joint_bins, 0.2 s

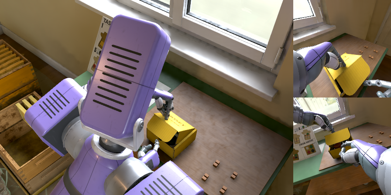R joints 23 17 -72 135 -40 -72 107, 285 119 88, 26 75 -62, 95 -32 0, 0, tips 33 78 94, 36 116 118, 5 40 64, -10 37 59. L joints 45 49 -14 126 69 -72 30, 436 139 156, -16 -44 -88, -94 35 0, 0, tips 8 -50 121, 19 -42 122, 6 -44 68, -10 -41 61. Torso joints 412. Base. Camera -141 -379 1071, 47 51 -72, 74 -67 0

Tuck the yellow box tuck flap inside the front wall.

128 127 128 131 129 125 125 0 128 128 128 125 125 129 128 128 128 128 128 128 124 129 129 130 126 130 128 0 128 128 128 128 128 128 128 128 128 128 127 127 128 128 128 128
